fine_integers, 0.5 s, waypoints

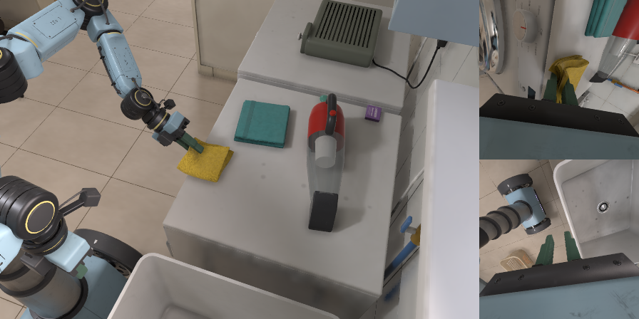R 368 -51 213, -1 0 -100, 99 -14 -1, 22. L 393 408 20, 77 1 -63, 63 -1 77, 10. Camera 724 -198 858, -19 58 -79, 94 33 1
36790,-5107,21315,-23706,-20562,57,2192,39347,40760,2017,17019,16970,8200,1021

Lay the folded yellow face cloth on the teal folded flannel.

36804,-5140,21284,-23773,-20525,-139,2192,39270,40869,3916,16985,17014,8140,502
